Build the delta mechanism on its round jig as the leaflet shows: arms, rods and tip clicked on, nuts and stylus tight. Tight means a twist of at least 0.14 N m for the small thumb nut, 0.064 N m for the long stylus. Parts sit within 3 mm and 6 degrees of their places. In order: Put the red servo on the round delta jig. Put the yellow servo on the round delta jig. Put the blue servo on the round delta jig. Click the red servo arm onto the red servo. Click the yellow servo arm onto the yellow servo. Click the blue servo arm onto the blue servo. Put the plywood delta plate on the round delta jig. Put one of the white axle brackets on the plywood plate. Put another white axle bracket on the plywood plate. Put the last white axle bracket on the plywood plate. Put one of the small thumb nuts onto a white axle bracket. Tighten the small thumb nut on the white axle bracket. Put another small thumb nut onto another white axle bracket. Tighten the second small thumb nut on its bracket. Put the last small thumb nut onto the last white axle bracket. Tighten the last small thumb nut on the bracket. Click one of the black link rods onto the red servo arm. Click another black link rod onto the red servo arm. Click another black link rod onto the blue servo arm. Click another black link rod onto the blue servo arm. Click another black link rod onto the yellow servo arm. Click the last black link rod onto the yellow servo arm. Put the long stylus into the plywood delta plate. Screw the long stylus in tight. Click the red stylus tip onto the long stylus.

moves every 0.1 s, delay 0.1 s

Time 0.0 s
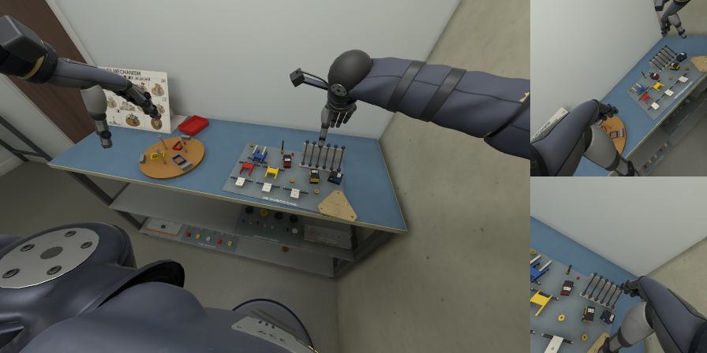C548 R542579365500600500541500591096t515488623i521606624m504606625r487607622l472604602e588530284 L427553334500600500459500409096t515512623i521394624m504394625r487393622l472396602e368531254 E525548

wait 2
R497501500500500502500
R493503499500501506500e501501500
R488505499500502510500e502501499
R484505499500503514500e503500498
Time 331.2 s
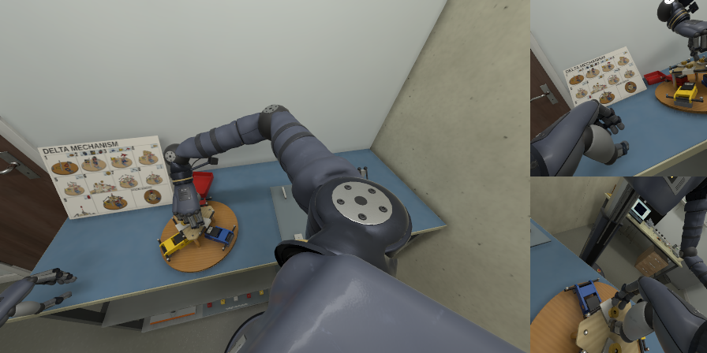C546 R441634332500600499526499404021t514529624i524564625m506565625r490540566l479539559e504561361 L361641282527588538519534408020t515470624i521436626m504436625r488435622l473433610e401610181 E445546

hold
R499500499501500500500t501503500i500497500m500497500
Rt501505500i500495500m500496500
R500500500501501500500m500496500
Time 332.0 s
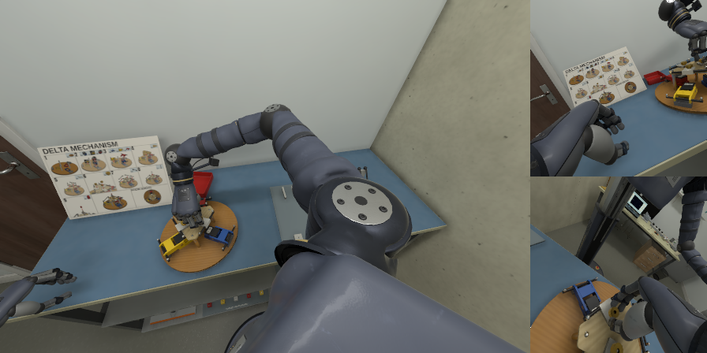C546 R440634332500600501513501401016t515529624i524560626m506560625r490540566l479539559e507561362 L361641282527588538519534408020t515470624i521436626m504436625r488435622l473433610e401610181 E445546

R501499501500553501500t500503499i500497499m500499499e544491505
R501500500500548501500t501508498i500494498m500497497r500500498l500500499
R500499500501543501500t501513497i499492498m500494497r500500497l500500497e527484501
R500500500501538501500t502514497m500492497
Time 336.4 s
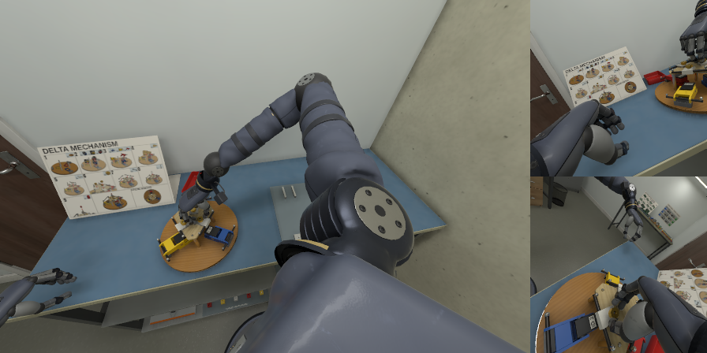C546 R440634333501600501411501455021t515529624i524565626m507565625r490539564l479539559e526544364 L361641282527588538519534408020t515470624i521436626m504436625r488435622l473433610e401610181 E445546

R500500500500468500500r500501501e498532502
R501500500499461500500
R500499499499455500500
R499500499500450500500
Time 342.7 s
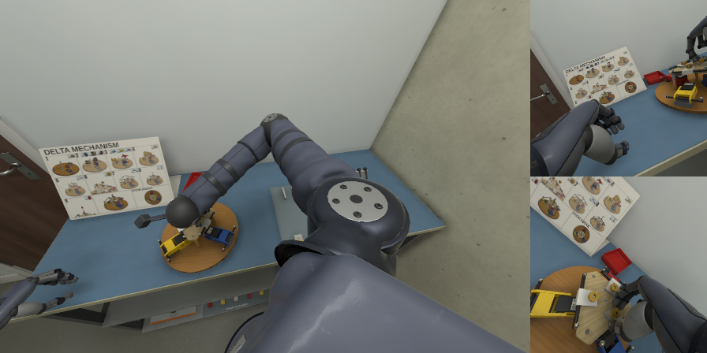C546 R440635332501600501464500593021t515529624i524565625m506565625r490541564l479538558e507566361 L361642282527588538519534408020t515470624i521436626m504436625r488435622l473433610e401610181 E445546

R500499500500452500500
R500499500500472501500l500501501
hold
hold
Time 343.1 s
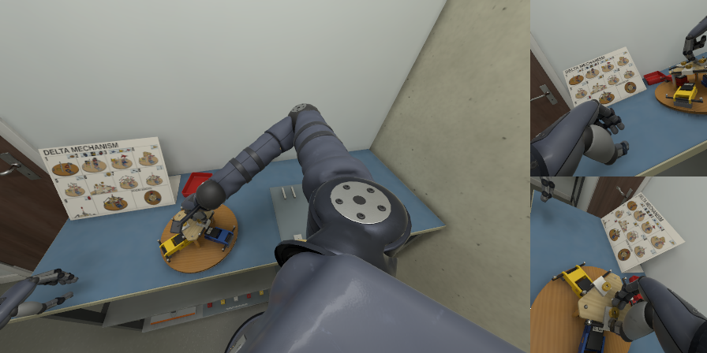C546 R440635332500600502415500553021t515529624i524565625m506565625r490540566l479539559e524561364 L360642282527588538519534408020t515470624i521436626m504436625r488435622l473433610e401610181 E445546

R500500500499500500500
hold
hold
hold
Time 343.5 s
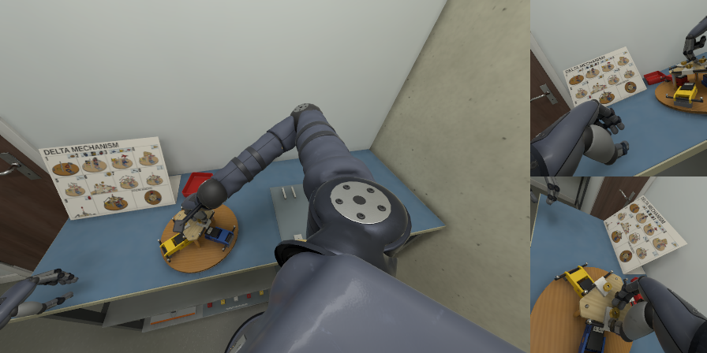C546 R440635332500600501415500552021t515529624i524565625m506565625r490541566l479539560e525561364 L361642282527588538519534408020t515470624i521436626m504436625r488435622l473433610e401610181 E445546

Rt500502500i500499500m500499500
R500501500t500505500i500495500m500495500
Rt500505500
Rt500501500i500495500m500495500
Rt500499500i500495500m499500500
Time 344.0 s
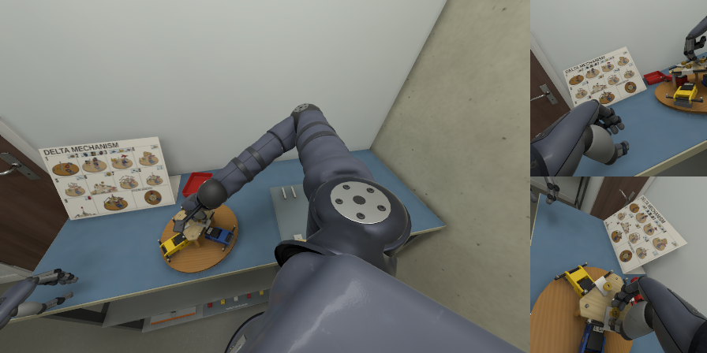C546 R440636332500600501415500552016t515531625i524561625m506561625r490541566l479539560e525561364 L361642282527588538519534408020t515470624i521436626m504436625r488435622l473433610e401610181 E445546

Rt501507498i499497499m500497499
Rt502520493i498493497m499492496r500500497l500500498
Rt503525491i498491496m500490495l501500497
Rr500500497
R499500500500504500500t503522492m500491496r500500497l501501497
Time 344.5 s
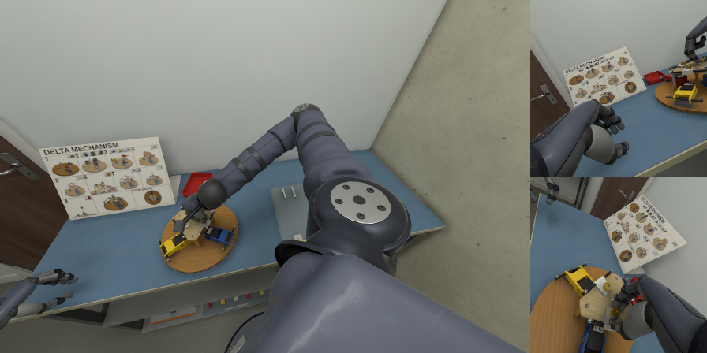C546 R440636332500600501415500552012t515533624i524559625m506559625r490541564l479539558e525562364 L361642282527588538519534408020t515470624i521436626m504436625r488435622l473433610e401610181 E445546

R499500500500523500500i498490496r500500497
R499500500500543500500t503524491i498489496m499490496r500500497l500500498e459512496
R499501500500552500500t504527490i497488496m499489495r500500497l500500498
R499500500501554500500t505529488i497487495m499487494l500500498e449517488
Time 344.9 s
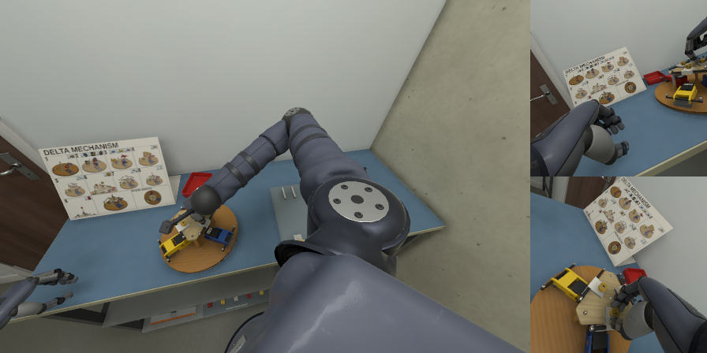C546 R440636332500600500436500577011t514533624i524559625m506560625r490540561l479540555e516564363 L360642282527589538519534408020t515470624i521436626m504436625r488435622l473433610e401610181 E445546

R500500500501555500500t506530487m499486493r500501497l500501498
R500501500501551500500t507530487l500501498e459512485
R501500500500532499500e474500491
R501500500500512499500t510526490i498490496r499501498
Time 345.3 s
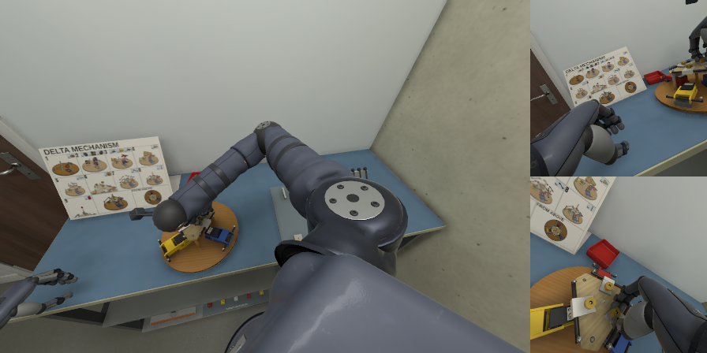C546 R440636332499600501509499600010t510534623i524557625m505560625r490541558l479541552e497571358 L361642282527588538519534408020t515470624i521436626m504436625r488435622l473433610e401610181 E445546

Rt510523491i498491496m500487494l500501499
Rt511526489i497490495m500486493
Rt508521493i497491497m500489495
Rt502507498i499497499m500496498l500499500
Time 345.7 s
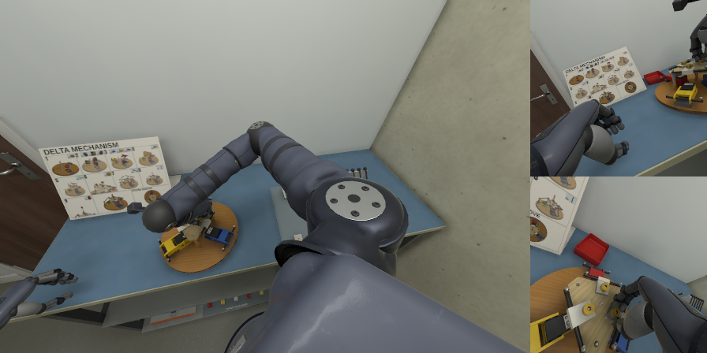C546 R440636332500600501519499598010t511534624i524558624m505560625r490542556l478542551e495571357 L361642282527588538519534408020t515470624i521436626m504436625r488435622l473433610e401610181 E445546

Rt499499500i501500500m500501500r500500501l500499501
Rt500498500i501502500m500502500
Rt500497500i500503500m500503500
Rt500497500i500503500m500503500
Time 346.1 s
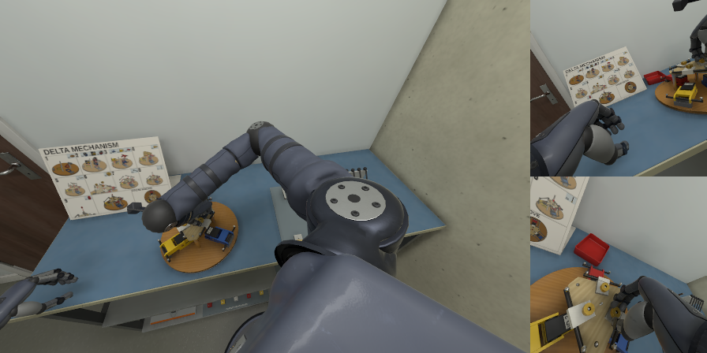C546 R440636332500600501519499598013t510532624i525559625m505562625r490542557l478541552e495570357 L361642282527588538519534408020t515470624i521436626m504436625r488435622l473433610e401610181 E445546

Ri500502500
Rm499500500
Rt502499500i499502500m500499500r500500502l501499502
R500499500t504499500m501500500r500500504l501499504
R500498500500496500500i499502500r500499503e498489501
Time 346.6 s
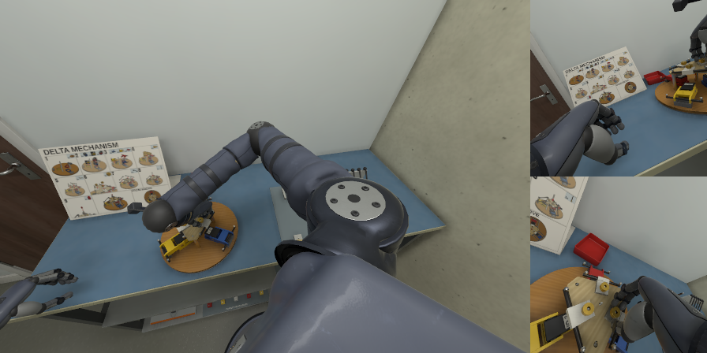C546 R440636332500600501520499598019t510529624i525562625m505564625r490542557l478541552e495571357 L361642282527588538519534408020t515470624i521436626m504436625r488435622l473433610e401610181 E445546

R500498501500478500500t503500500r501497504e508478507
R500499501500458500500t502500501r500498504l500500502
R501500500500448500500
R501499500500445500500r500500502l500500502
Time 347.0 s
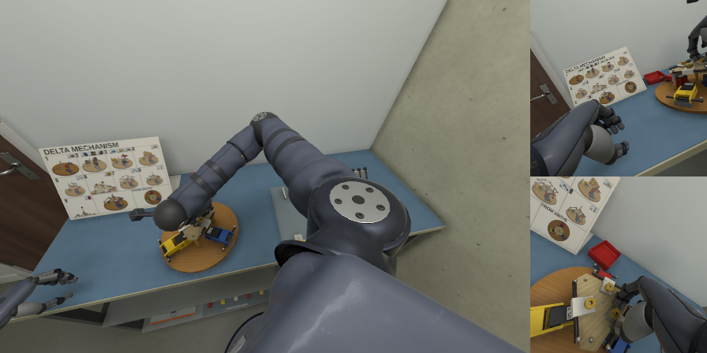C546 R440635333500600501487499599021t514529624i524564625m506565625r490539563l478540556e500564360 L361642282527588538519534408020t515470624i521436626m504436625r488435622l473433610e401610181 E445546

R501499500499445500500r500500502l500500502
R500499499500449500500r500501502
R500499499500468501500e530489503
R500499500500488501500l501499501
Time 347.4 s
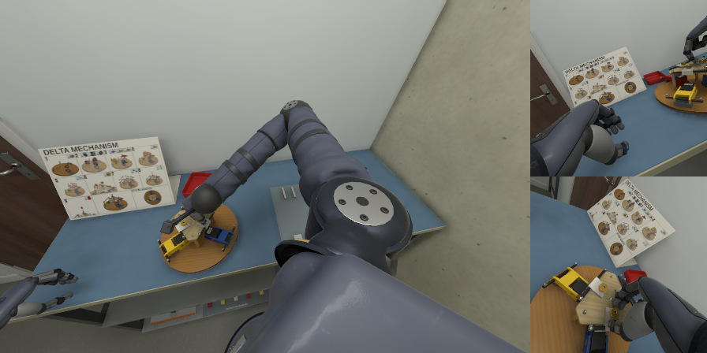C546 R440635332501600501421500561021t515529625i524564625m506565625r490539565l478540558e519559364 L360642282527588538519534408020t515470624i521436626m504436625r488435622l473433610e401610181 E445546

R499500500
hold
Rt500506500i500498501m500496500
R501500500499500500500i500497501m500495500
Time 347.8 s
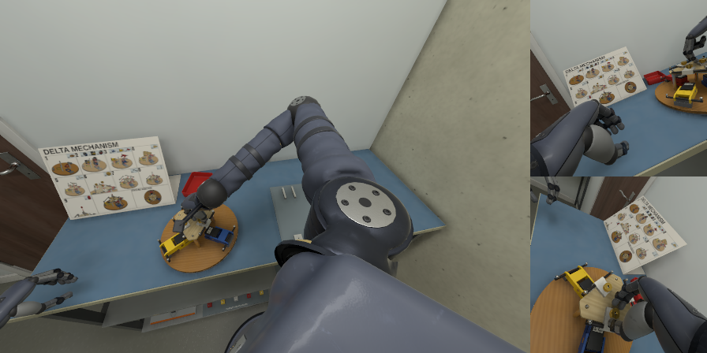C546 R440635332500600501414499552021t515529625i524564625m506565625r490540566l479539559e523557364 L361642282527588538519534408020t515470624i521436626m504436625r488435622l473433610e401610181 E445546

R501501500t500502499i500496500m500495500
R500501501499500500500i500494500m500499500
Ri500494500
R500501500t500501500i500499500m500499500
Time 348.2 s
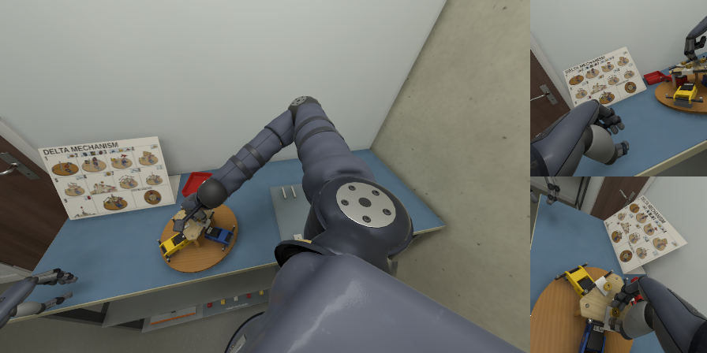C546 R440635332500600500414500552015t515531624i524561626m506561626r490540566l479539559e523557364 L360642282527588538519534408020t515470624i521436626m504436625r488435622l473433610e401610181 E445546

Rt501513497i499496498m500494498r500500499l500500499
Rt502523493i498492496m499490496r500500497l500500497
Rt502520494l501500497
Rt502521492i498490496m499490495r500500497
R500500500500504500500t502521492r500500497l501501498
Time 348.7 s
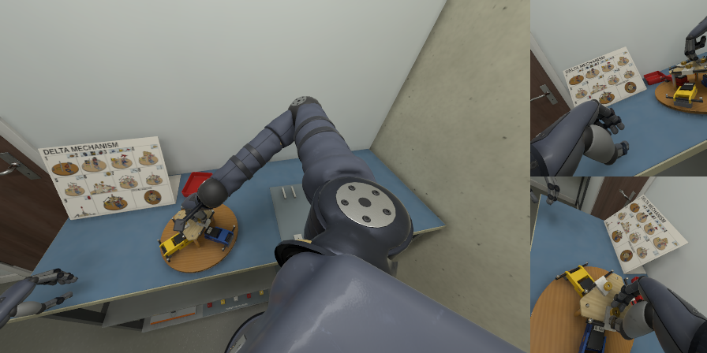C546 R440635332500600500414500552012t515533624i524559625m506560625r490540564l479539557e523557364 L360642282527588538519534408020t515470624i521436626m504436625r488435622l473433610e401610181 E445546

R500500501500523500500t502522492i498490496m500489495l500500498
R500500501500543500500t502521492r500500497l500500498
R499501501500553499500t502520492m500490495r500500497l500500498e450515492
R499501501500555499500
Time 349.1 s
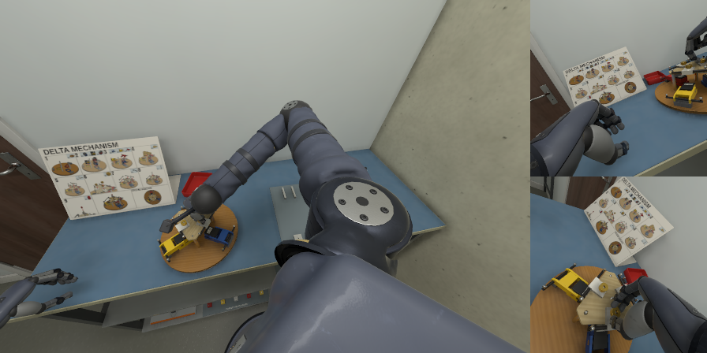C546 R440635332500600499436501577011t513534624i524558625m506560625r490540561l479539555e515560363 L360642282527588538519534408020t515470624i521436626m504436625r488435622l473433610e401610181 E445546

R501500501501555499500t508523491m500487494r500501497l500501498e455517486
R502500501501551499500t512526490i498492497m500485493l500501498
R502500500501532499500t514528488i497490496m499483492
R502500500t515528488r500501499l500501499
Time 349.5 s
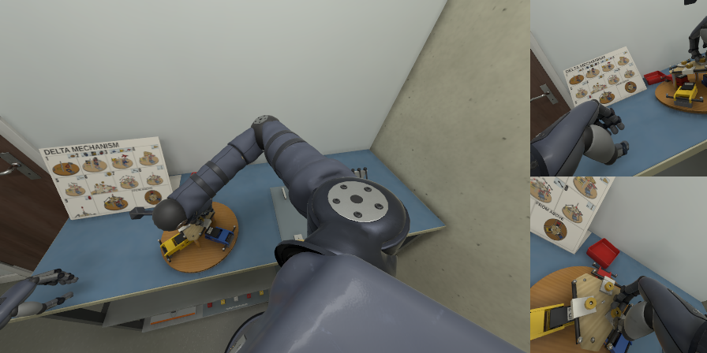C546 R440636332500600499510501600009t507534623i524556624m507561625r490541558l479540552e497568358 L361642282527588538519534408020t515470624i521436626m504436625r488435622l473433610e402610181 E445546

Ri497489496l500501499
Rt516527488r499501499
Rt512521492i498491496m500487494
Rt504507498i499497498m500496498r500500501
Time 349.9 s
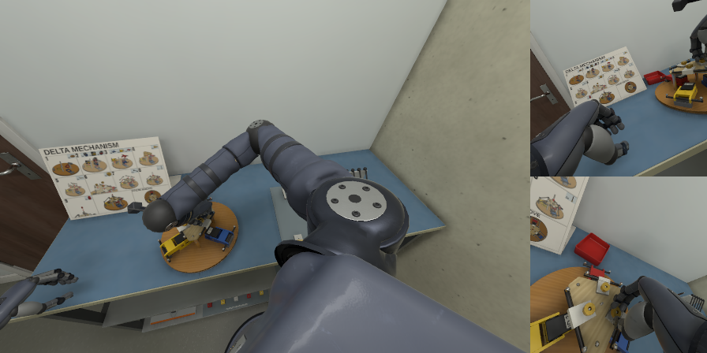C546 R440636332500600500520500598009t508535623i524557625m505561625r490541557l478542551e495569357 L361642282527588538519534408020t515470624i521436626m504436625r488435622l473433610e401610181 E445546

Rt499499500i500501500m500501500r501500501l500499501
Rt499498500i499502500m500502500
Rt500497500i500504500m500503500
Rt500497500i500503500m500504500
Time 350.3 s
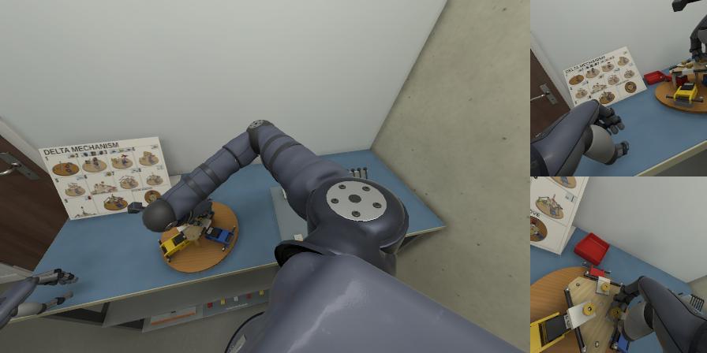C546 R440636332500600500520500598013t507533623i525558625m505562625r491542557l478541552e495569357 L361642282527588538519534408020t515470624i521436626m504436625r488435622l473433610e401610181 E445546

Ri500502500m500502500
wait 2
Rt501499500i500501500r500499500
Rt504499501i500502501m501500500r499499504l501499502
Rt505499501i499503501l501499505
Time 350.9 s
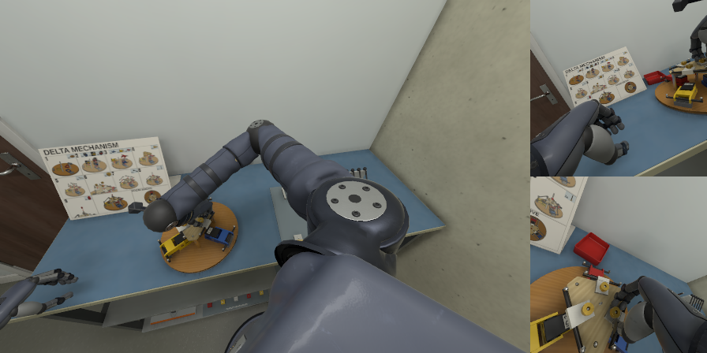C546 R441636332500600500520500598019t508530623i524562625m505565625r491541557l478541552e495569357 L361642282527588538519534408020t515470624i521436626m504436625r488435622l473433610e401610181 E445546

Rt505499501
R500498500t504502501i499499500m501497500r500500506l500499506
R500489500500501500500t503505499i500497499m500498499r500500504l500500503e498487502
R503479501t502502500i500498500m500498500r500500504l500500503e498476503
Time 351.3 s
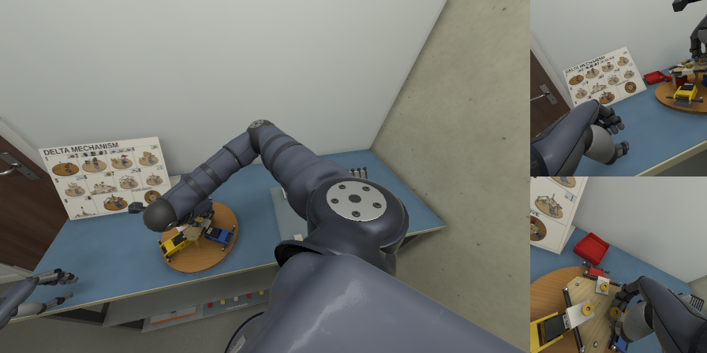C546 R441636332500600500519500598021t513529624i523564625m506565625r490540562l479539557e495569357 L361642282527588538519534408020t515470624i521436626m504436625r488435622l473433610e401610181 E445546

R519477507499505498500t501506498i500497499m500498499r500500501l501500500e512473508
R537482514499509496500t500498500i500501500m500501500r500500501l500500501e527481511
R547490517499510496500t500504499i500499499m500498499r500500499l500500499
R550497519498510496500t501507498i499497499m500496499r500500497l500500497
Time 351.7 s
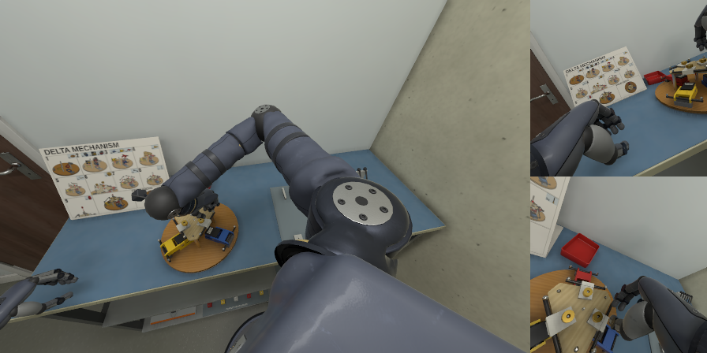C545 R449627336503600499527500596013t515534623i523561625m506562624r490540566l479539559e500560360 L361642282527588538519534408020t515470624i521436626m504436625r488435622l473433610e401610182 E445546

R550501519498510497500t501512497i499494499m500494498
R550503518499510498500r500500497l501501497
R550504518500510498500t499492503i501504502m500504502r500500502l500500502
R550504518500510499500r500500502l500500502
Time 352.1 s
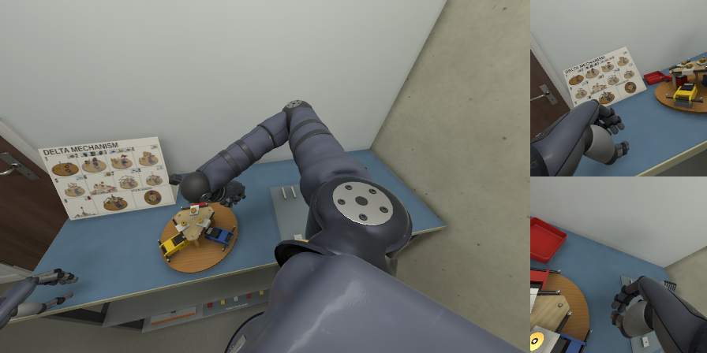C546 R470627343506600496541501591000t516543621i523557624m506557623r490540563l479539556e521559364 L361642282527588538519534408020t515470624i521436626m504436625r488435622l473433610e401610181 E445546

R550504518500510500500i501505501e553495493
R550504518501511500500r500500502l500500501
R550504518501511500500
R550504518501510501500
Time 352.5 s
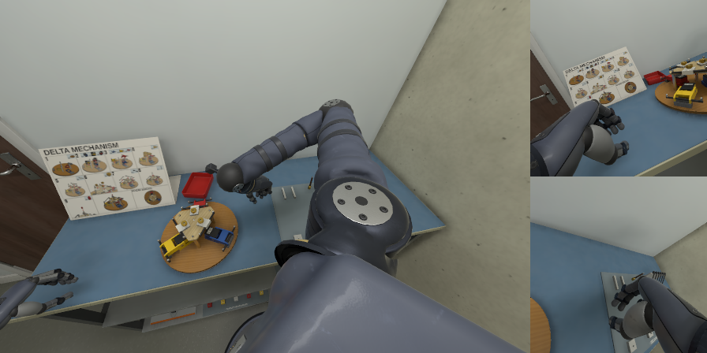C546 R492629351506600495555501584015t515532625i524562625m506563625r490540565l478539558e545558361 L360642282527588538519534408020t515470624i521436626m504436625r488435622l473433610e401610181 E445546

R550504518502510502500
R551504517503510502500
R551504517503510503500
R550504518504510503500e548494462
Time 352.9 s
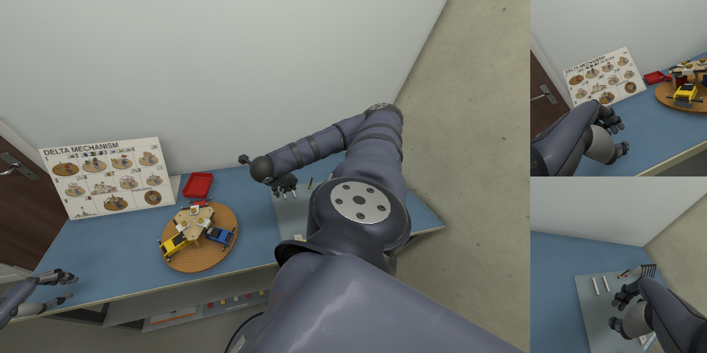C546 R514631359503600497567500574016t515532625i524562625m506563625r490540566l478539559e570556350 L361642282527588538519534408020t515470624i521436626m504436625r488435622l473433610e401610181 E445546

R550503518504510504500e544495459
R550503517505510504500e538494458
R551504517506510504500e532492459
R551505517506510504500e526493461
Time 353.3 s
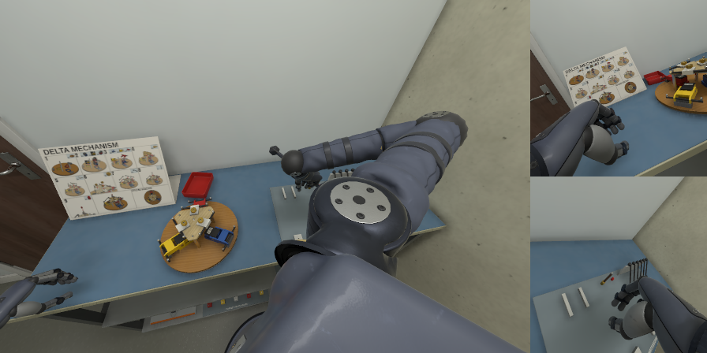C546 R535632367496600503577501563016t515532625i524562625m506563625r490540566l478539559e589553333 L360642282527588538519534408020t515470624i521436626m504436625r488435622l473433610e401610181 E445546

R550504517507511504500e522495463
R550503516508511504500
R550503516509510505500
R551504516509510505500
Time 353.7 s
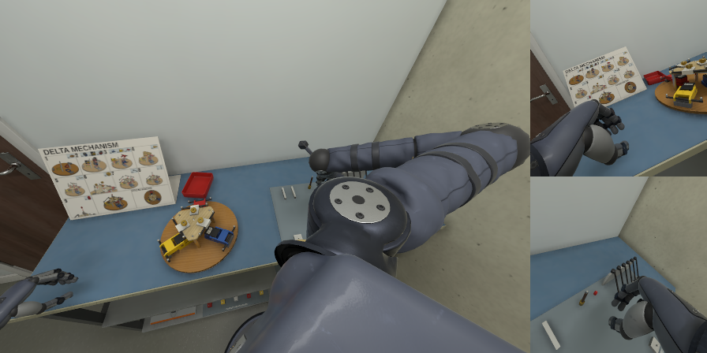C546 R557634375491599514586500550016t515532625i524562625m506563625r490540566l478539559e599550316 L361642282527588538519534408020t515470624i521436626m504436625r488435622l473433610e401610181 E445546

R551504516510510504500
R550504516511510504500
R549505516512510504500e507511477
R550506516513511504500e506516479
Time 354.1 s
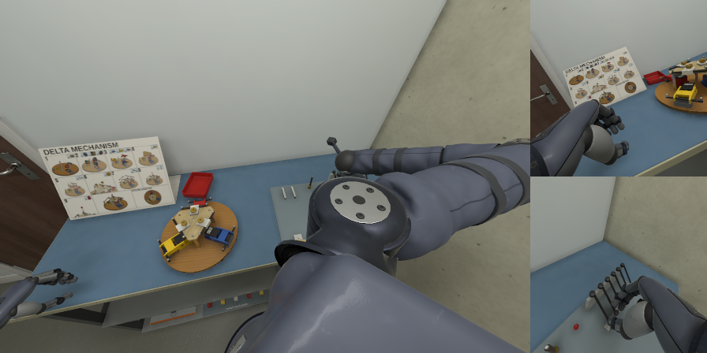C546 R579636383488595529593500537016t515532625i524562625m506563625r490540566l478539559e604550305 L360642282527588538519534408020t515470624i521436626m504436625r488435622l473433610e401610181 E445546

R549508516513511504500e504519482 Le500500500
R547510515513510504500
R538513512512508503500
R528514508510507501500
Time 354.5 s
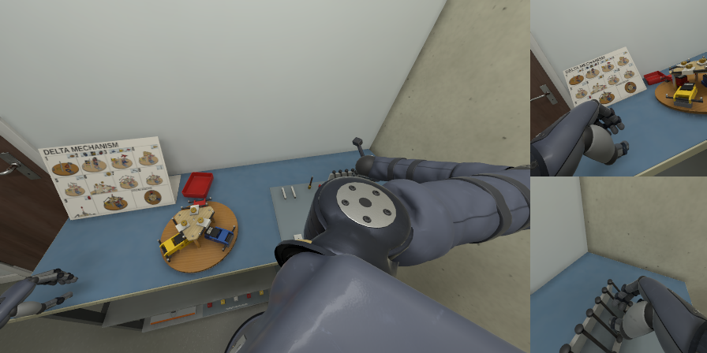C546 R601639391488587549597501523016t515532625i524562625m506563625r490540566l478539559e606558297 L360642282527588538519534408020t515470624i521436626m504436625r488435622l473433610e401610181 E445546

R515512505507505501500
R506509503504503501500
R502505501502501500500
hold
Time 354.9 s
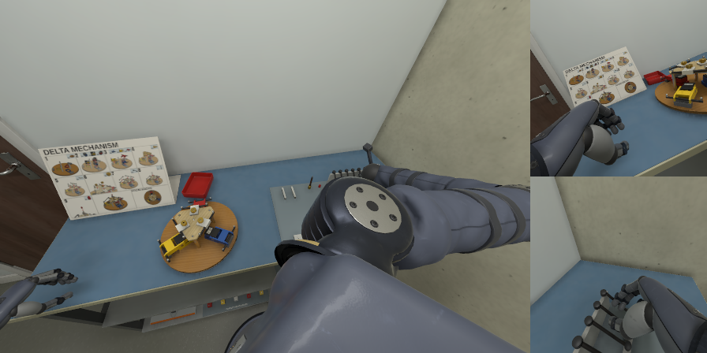C546 R609644394490581558599501516016t515532625i524562625m506563625r490540566l478539559e605566294 L360642282527588538519534408020t515470624i521436626m504436625r488435622l473433610e401610181 E445546

hold
hold
R499501501501501500500
R499503502
R500510502
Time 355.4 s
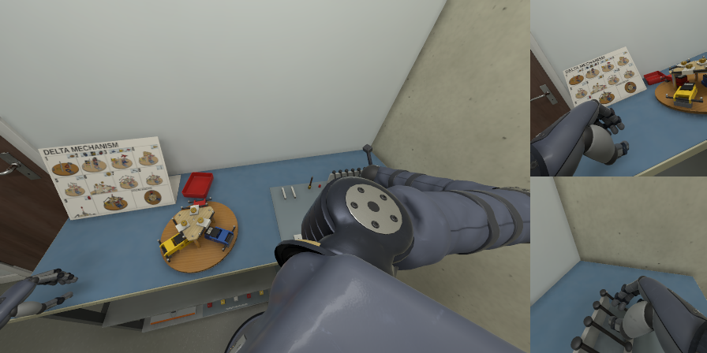C546 R609645394490580559599501515016t515532625i524562625m506563625r490540566l478539559e605567294 L361642282527588538519534408020t515470624i521436626m504436625r488435622l473433610e401610181 E445546

R500515501
R500514500
R500508500
R500503499
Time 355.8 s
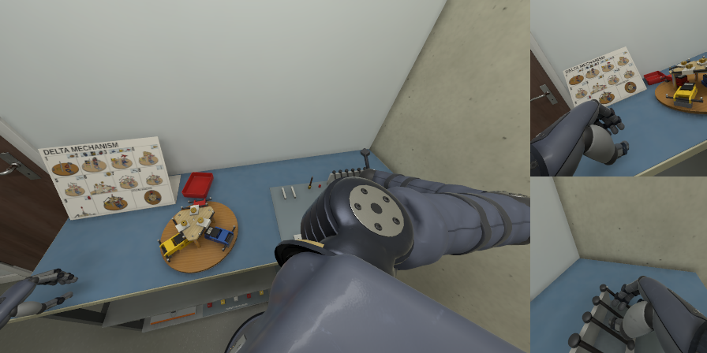C546 R609650395491580560599501515016t515532625i524562625m506563625r490540566l478539559e604571295 L361642282527588538519534408020t515470624i521436626m504436625r488435622l473433610e401610181 E445546

hold
hold
hold
Rt500506500i500496500m500495500
R500500500
